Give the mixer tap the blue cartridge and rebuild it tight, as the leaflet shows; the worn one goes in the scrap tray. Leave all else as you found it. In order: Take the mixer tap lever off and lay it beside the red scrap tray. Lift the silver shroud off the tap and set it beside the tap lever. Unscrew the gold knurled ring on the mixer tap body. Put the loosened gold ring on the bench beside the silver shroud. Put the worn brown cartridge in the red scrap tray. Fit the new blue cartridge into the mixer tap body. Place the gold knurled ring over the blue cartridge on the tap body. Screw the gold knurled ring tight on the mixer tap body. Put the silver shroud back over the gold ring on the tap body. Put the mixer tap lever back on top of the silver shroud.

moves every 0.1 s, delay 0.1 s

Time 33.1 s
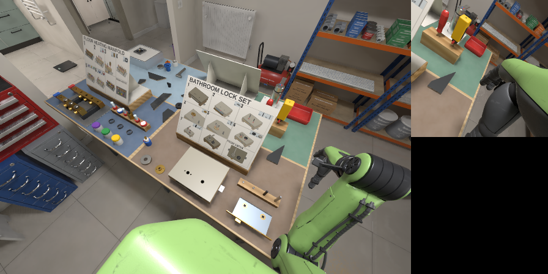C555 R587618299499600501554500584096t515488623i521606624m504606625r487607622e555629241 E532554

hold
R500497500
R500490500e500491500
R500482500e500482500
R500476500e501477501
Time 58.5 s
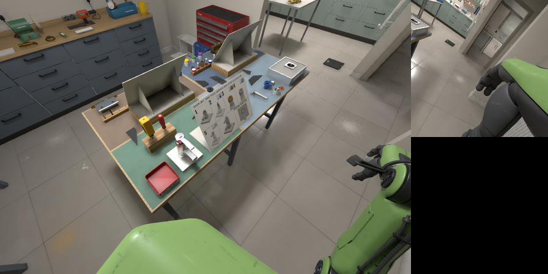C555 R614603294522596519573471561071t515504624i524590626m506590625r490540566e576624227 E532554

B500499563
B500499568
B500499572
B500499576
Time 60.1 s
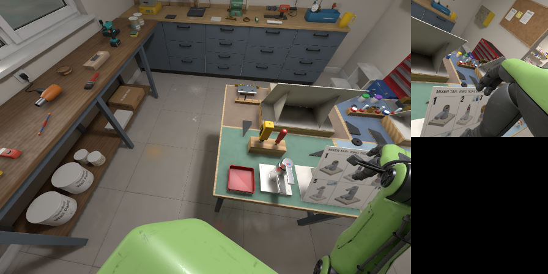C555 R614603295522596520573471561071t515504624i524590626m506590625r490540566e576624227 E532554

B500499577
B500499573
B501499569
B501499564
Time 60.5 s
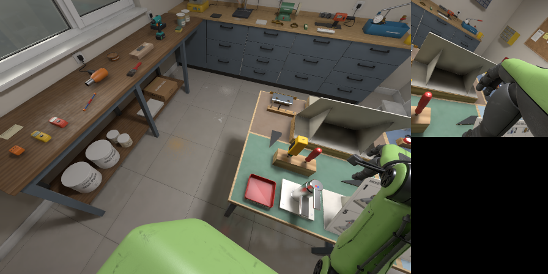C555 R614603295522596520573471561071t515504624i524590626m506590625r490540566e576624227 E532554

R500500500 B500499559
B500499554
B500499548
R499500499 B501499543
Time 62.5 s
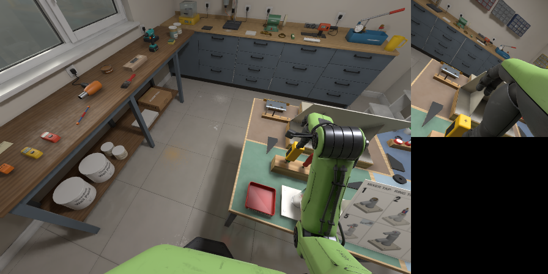C551 R574605338512595527540470587071t515504624i524590626m506590625r490540566e569625262 E507551

E361482
E383485
E415489
E450494
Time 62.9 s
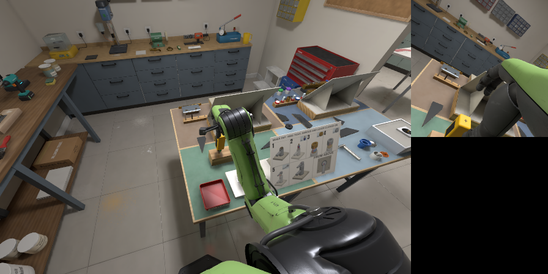C547 R503606361495595529486470595071t515504624i524590626m506590625r490540566e539627294 E474547

hold
hold
hold
hold
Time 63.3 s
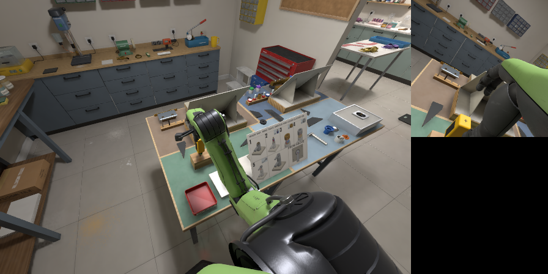C546 R487606360492595528475470592071t515504624i524590626m506590625r490540566e531627299 E467546

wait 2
R510506499498505501500
R520513499496511503500
R528518499495515504500
R531520499494516504500
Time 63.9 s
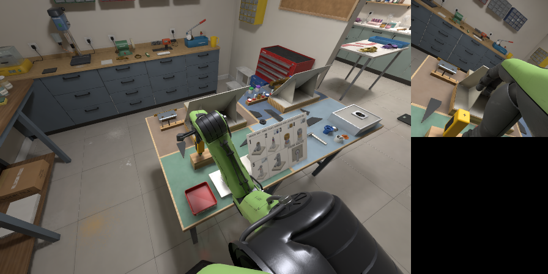C546 R491609360492596526482472594071t515504624i524590626m506590625r490540566e536628298 E467546

R530520499494517503500
R528520499494517503500
R527520499495517503500
R527520499495517503500
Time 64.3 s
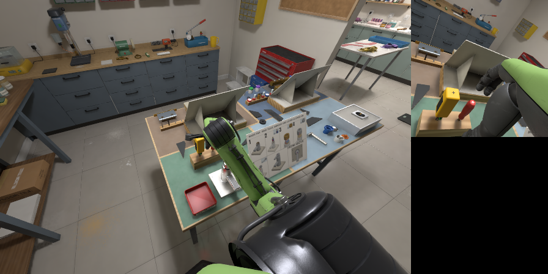C546 R503618359492598520507480598071t515504624i524590626m506590625r490540566e549627296 E467546

R527521499495518503500
R527522499495518502500
R526522499495517502500
R524523499496517502500
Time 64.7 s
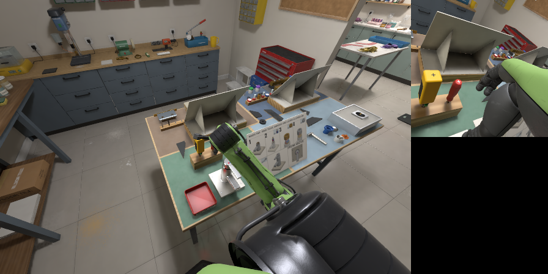C546 R514627358492599515533488594071t515504624i524590626m506590625r490540566e559625293 E467546

R522524499496517502500
R521525499495517502500
R516525500495515502500
R511523500496512502500
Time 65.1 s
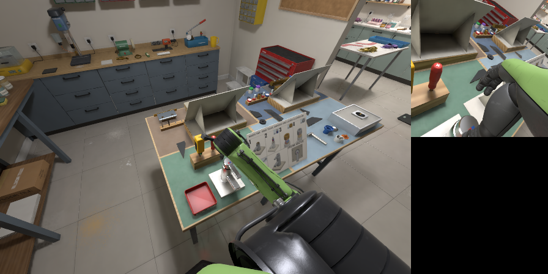C546 R523637357492599511555496583071t515504624i524590626m506590625r490540566e565624290 E467546

R505514500498507502500
hold
R500500499
R500500499500500500500
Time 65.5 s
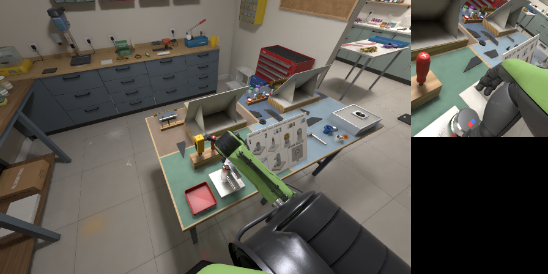C546 R526643357490599508565500576071t515504624i524590626m506590625r490540566e566624289 E467546

R500501500
R500510500500497500500
R500520500500494500500
R500526499500492500500
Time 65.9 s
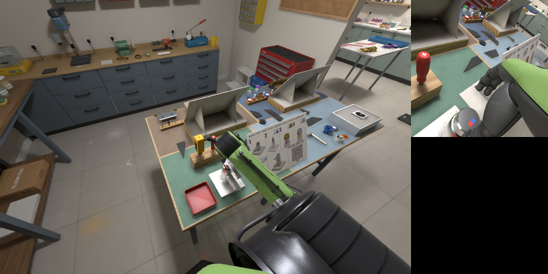C546 R526645357490599508564500577071t515504624i524590626m506590625r490540566e566624288 E467546

R500526500500492500500
R500522500500493500500
R499517500500495500500
R499510499
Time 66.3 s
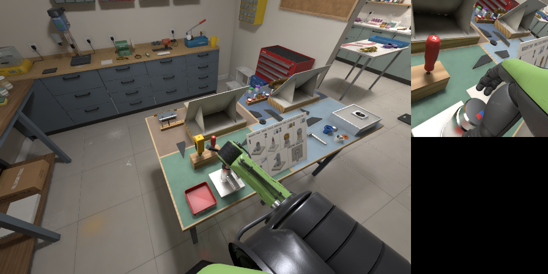C546 R526655357490599507555500584071t515504624i524590626m506590625r490540566e569625282 E467546

hold
hold
Rt500504500i500496500m501496500
Rt500505500m501495500
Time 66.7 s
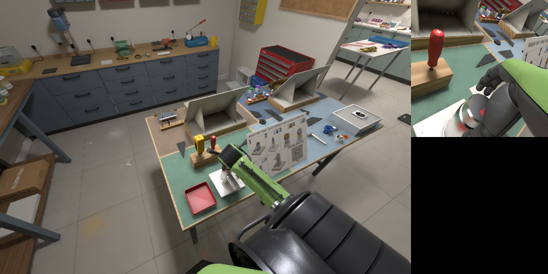C546 R526658357489599506553500585071t515504624i524590626m506590625r490540566e569626281 E467546

Rt500505500i500496500m500495500
Rt500505500i500495500m500495500
Rt500505500m500495500
Ri500495500m500495500
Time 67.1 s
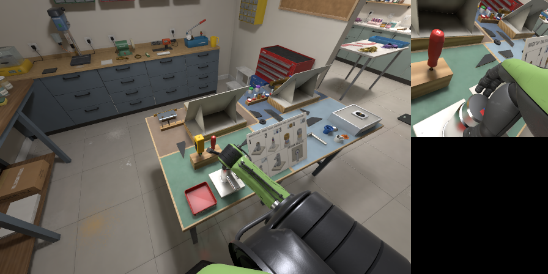C546 R526658357489599506553500585059t515510624i524584626m506584625r490540566e569626281 E467546

Rt500504500i500495500m500495500
Rt500504500i500495500m500495500
Rt500504500i500495500m500495500
Rt500504500i500495500m500495500
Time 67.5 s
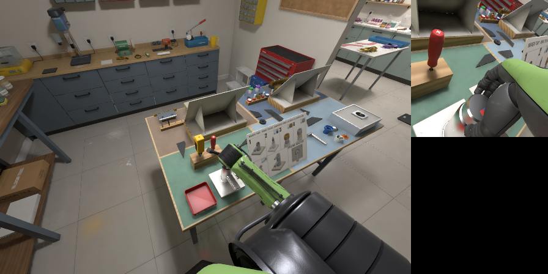C546 R526658357489599506553500585048t515515624i524578626m506578625r490540566e569626281 E467546

Rt500504500i500495500m500500499
Rt500504500i500498500m500501500
Rt499500500m500499500
Rt501515497i499492498m500491498r500500499
Rt502529492i498483496m499483495r500500497
Rt504539486i498478494m499479493
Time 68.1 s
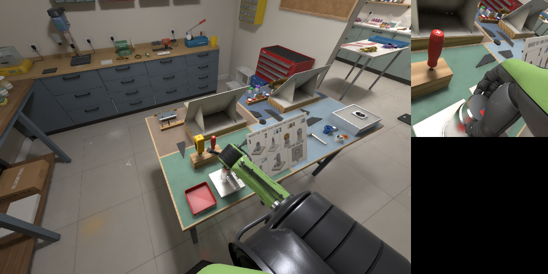C546 R526658357489599506553500585041t515519624i524574625m507576625r490540565e569626281 E467546

R500498499r500500497
R500494499501501500500t504539486i497478494m500479493r500500497
R500488499501503500500
R500482499501504500500r500500497
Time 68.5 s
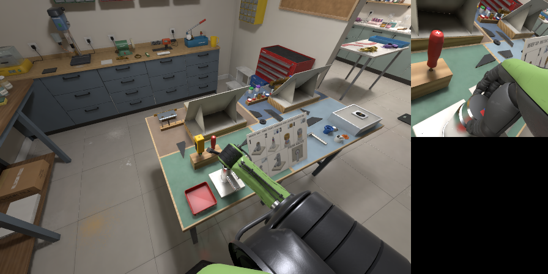C546 R526657357489599507554500584039t515520624i524573625m506575625r490540561e570626281 E467546

R500482500500505500500
R499488501t505540485r500501497
hold
R500499500
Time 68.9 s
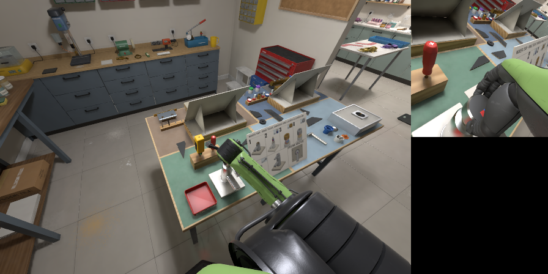C546 R526651357490599508558500581039t515520624i524572625m507575625r490541558e568625284 E467546

Rm499480493r500501498
R499499499
R492496499500496500500
R483493499500491500500
